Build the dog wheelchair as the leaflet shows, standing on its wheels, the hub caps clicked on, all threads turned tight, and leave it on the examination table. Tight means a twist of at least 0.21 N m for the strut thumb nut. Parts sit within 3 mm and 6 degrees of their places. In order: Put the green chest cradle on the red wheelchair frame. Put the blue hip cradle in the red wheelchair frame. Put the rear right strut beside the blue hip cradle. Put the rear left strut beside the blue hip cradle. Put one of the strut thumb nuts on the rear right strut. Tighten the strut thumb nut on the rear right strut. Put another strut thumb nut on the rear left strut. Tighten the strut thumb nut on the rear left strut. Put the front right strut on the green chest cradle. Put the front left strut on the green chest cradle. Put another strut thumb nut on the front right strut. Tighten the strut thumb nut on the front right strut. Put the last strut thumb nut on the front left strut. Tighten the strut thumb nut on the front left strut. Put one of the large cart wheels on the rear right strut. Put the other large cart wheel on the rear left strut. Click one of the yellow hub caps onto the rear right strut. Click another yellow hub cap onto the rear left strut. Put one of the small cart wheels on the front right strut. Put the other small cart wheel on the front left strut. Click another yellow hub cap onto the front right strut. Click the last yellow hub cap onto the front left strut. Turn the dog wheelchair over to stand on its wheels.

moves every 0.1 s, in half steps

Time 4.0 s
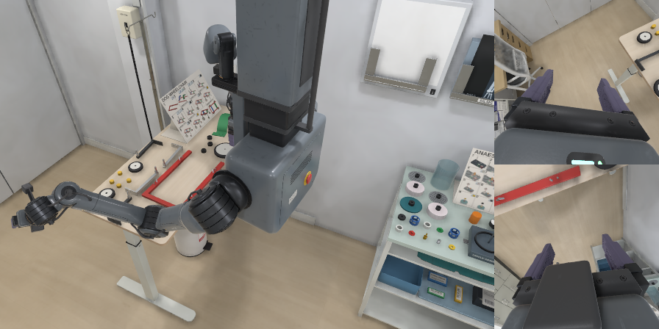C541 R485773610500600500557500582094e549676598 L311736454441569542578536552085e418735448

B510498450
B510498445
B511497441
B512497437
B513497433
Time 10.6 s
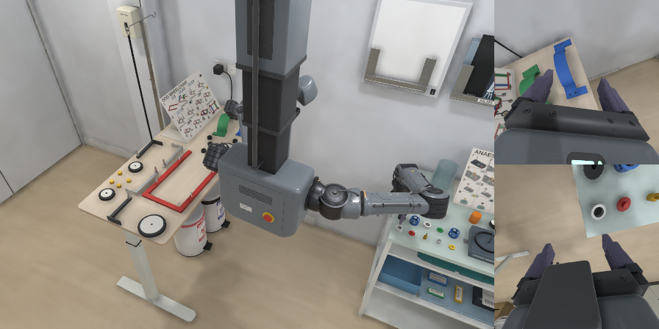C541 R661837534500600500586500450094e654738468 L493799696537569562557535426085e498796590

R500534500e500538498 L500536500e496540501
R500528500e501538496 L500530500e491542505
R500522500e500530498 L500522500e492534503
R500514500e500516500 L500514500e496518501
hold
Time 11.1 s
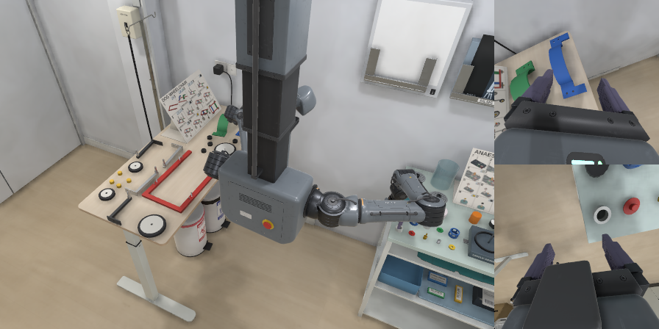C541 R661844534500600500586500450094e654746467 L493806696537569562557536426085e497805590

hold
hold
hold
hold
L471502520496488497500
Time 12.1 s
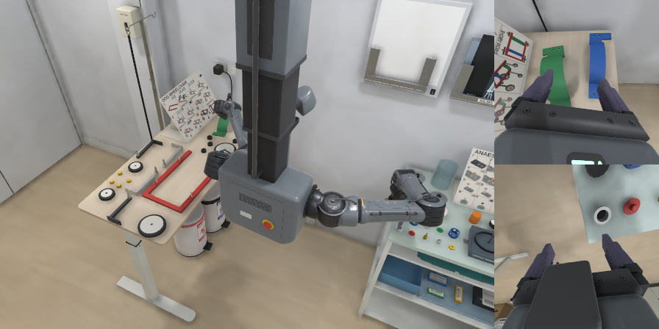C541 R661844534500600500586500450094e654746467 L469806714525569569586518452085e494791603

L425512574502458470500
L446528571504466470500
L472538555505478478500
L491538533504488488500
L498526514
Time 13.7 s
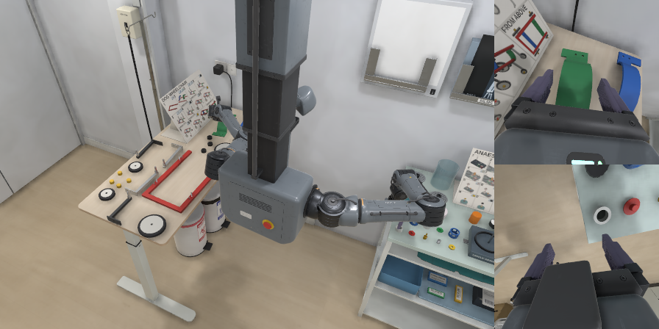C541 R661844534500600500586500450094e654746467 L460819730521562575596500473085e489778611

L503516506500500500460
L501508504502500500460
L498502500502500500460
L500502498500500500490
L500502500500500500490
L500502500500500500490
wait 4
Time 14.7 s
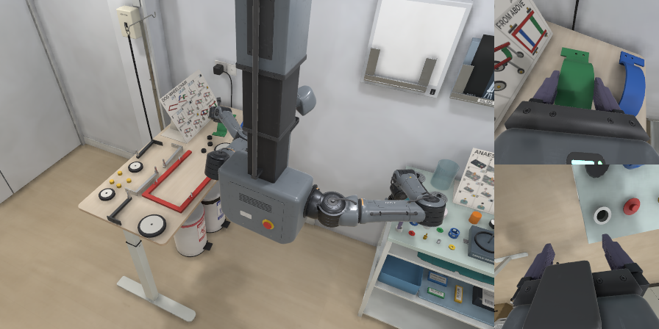C541 R661844534500600500586500450094e654746467 L460821731521562576596500473064e489778611

hold
L496466499499498504500
L488430500503496510500e510492499
L467406505510492528500
L445400506518486547500
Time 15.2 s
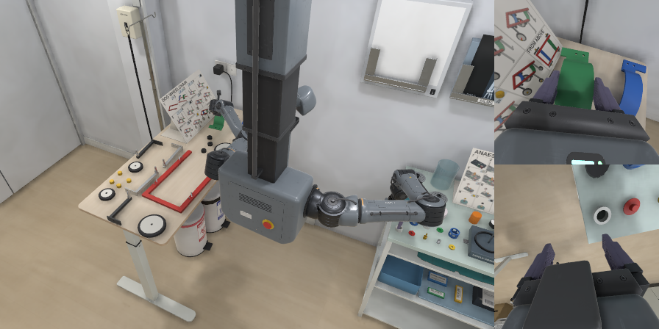C541 R661844534500600500586500450094e654746467 L455806732508560580596516478064e491777611

L436390499519482553500
L435384489519482553500
L440380483519482553500
L441378478517480553500
L444376470515478551500
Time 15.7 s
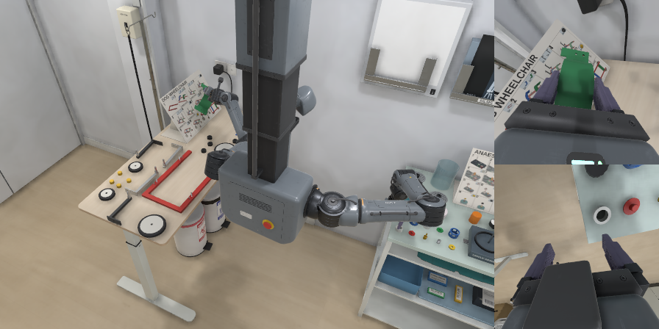C541 R661844534500600500586500450094e654746467 L438773727467539586577564501064e494781608

L446378464513478548500e488516498
L451378459512478546500
L456380453512478546500
L461380448510478546500
L466380443507476547500
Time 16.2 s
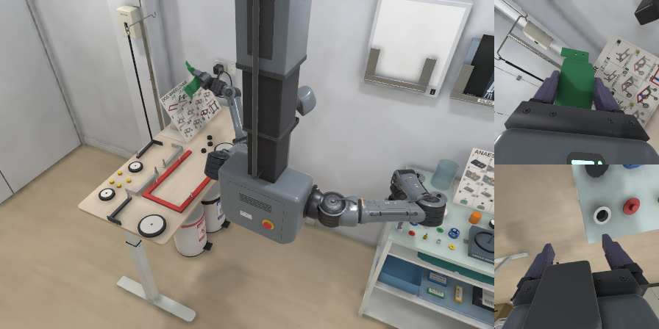C541 R661844534500600500586500450094e654746467 L425739714439508579540589522064e490784608

L470382437507474547500
L477384432507474547500
L484384429505472547500e465512503
L492384426505472549500
L501388423503470549500
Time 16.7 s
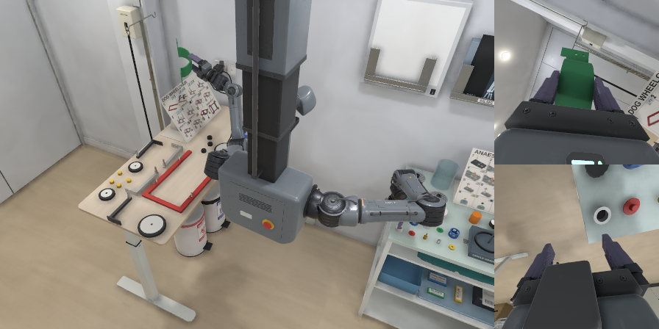C541 R661844534500600500586500450094e654746467 L421707695425472560489594531064e482786609

L511392423503468551500
L523396424501466553500
L533404426501466551500
L542414429501466551500
L552424435499466552500e436512499
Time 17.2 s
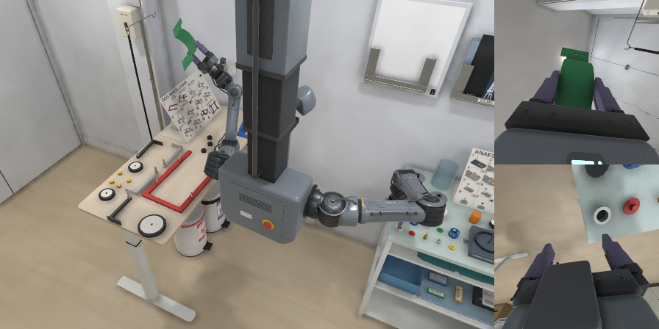C541 R661844534500600500586500450094e654746467 L429681674433435535438576520064e471789610

L561434440499466552500e432510496
L568444447499466550500e434508495
L577456454499466550500
L582468459499466552500
L586482466499466552500
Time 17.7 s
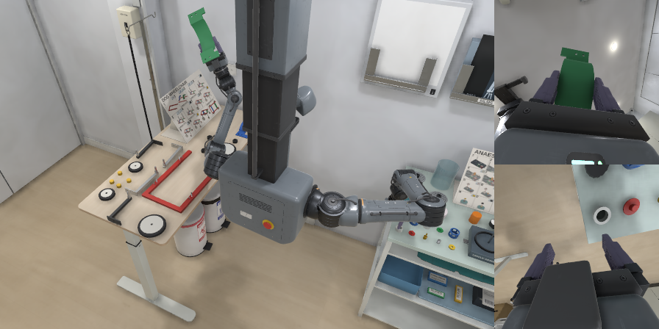C541 R661844534500600500586500450094e654746467 L450668660463409518407536493064e453791609

L589494470501466553500
L592508477503468551500
L594520481503468551500
L591536484503468553500
L587550488507468553500e412480467
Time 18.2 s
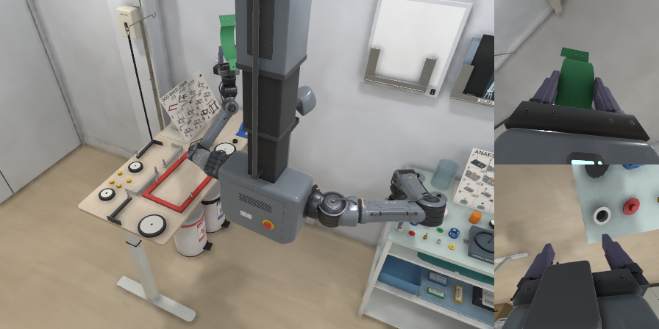C541 R661844534500600500586500450094e654746467 L475674653507401510408490463064e432791603

L584562492509470554500
L578572493511472554500
L570586494513472554500
L564596493515474555500
L554606491517478553500
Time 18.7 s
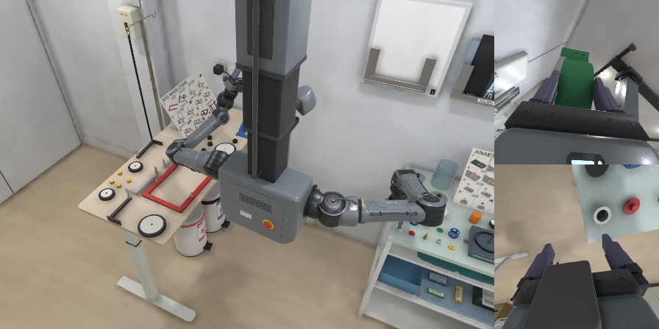C541 R661844534500600500586500450094e654746467 L495698650554416505436455438064e410781593

L544614492519480553500
L532622490523482554500
L518626488525486554500
L506630487525488554500
L494632485527492552500
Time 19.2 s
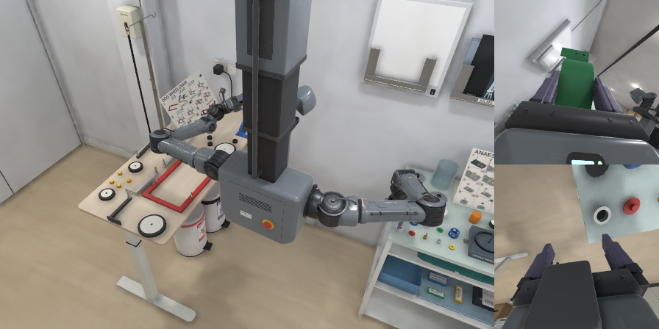C541 R661844534500600500586500450094e654746467 L501733647588453500473449419064e394756584

L480632483529496551500e495392493
L466628483530500549500
L450622483532504549500
L446612484528506544500
L465566491516504527500
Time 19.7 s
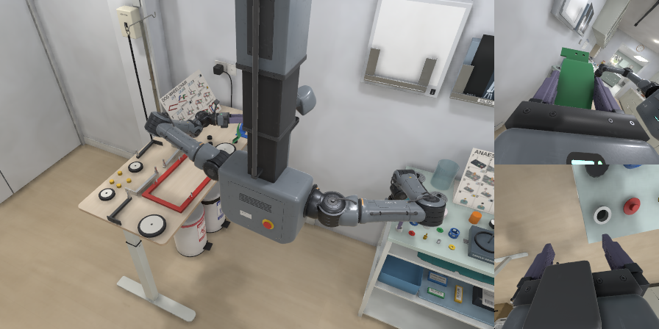C541 R661844534500600500586500450094e654746467 L489766642600496492491466407064e395731583

L488520496
L500502500
hold
hold
hold
L465544491514508518500
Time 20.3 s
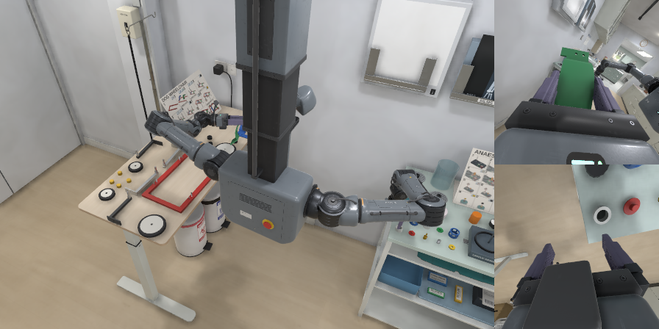C541 R661844534500600500586500450094e654746467 L489767642600497491491466406064e396730583

L428588482525514536500
L406596481529518538500
L398588480529522538500
L392578479527524536500
L386568478526528534500
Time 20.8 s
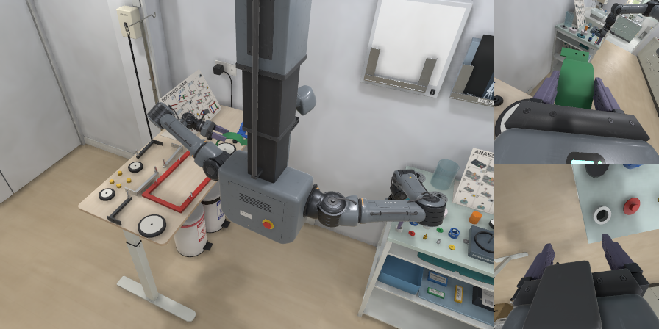C541 R661844534500600500586500450094e654746467 L464791637591534478482487402064e401720585

L380556477524530532500
L376546477522532527500
L374534474519532523500
L384526476516530518500
L422534483509520511500
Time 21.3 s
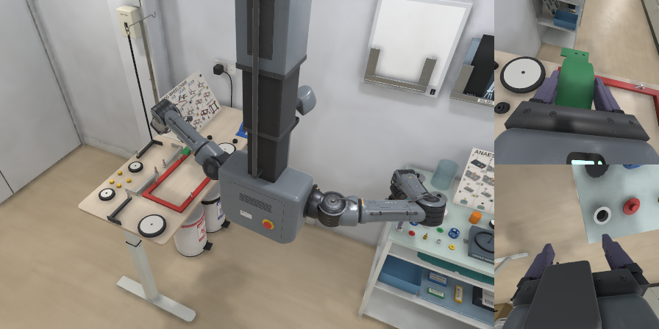C541 R661844534500600500586500450094e654746467 L431803631572560464456499410064e404719588

L465540491503510505500
R502500500 L490528497
hold
hold
hold
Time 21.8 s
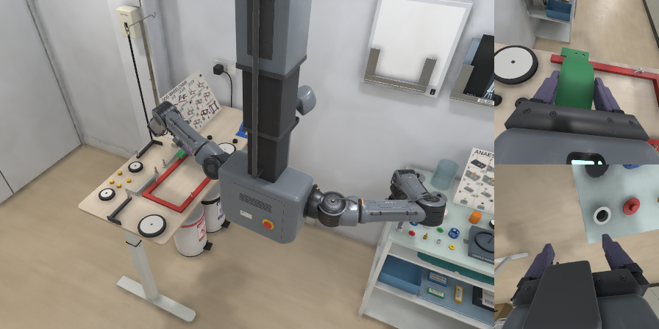C541 R661844534500600500586500450094e654746467 L426808630569562462452500412064e404723590

L500502500
L502506498
L502508498
L500508500
L500512500
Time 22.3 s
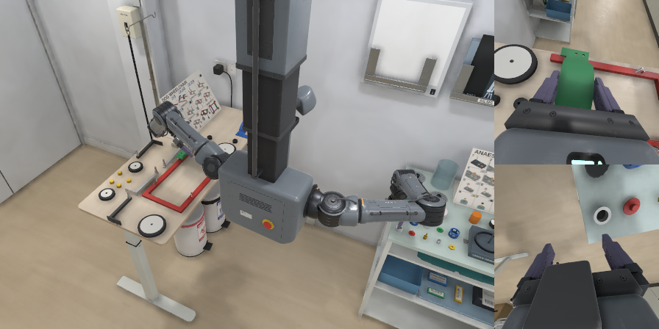C541 R661844534500600500586500450094e654746467 L426810630569562462452500412064e404723590

L500514500
L500510500
hold
hold
hold
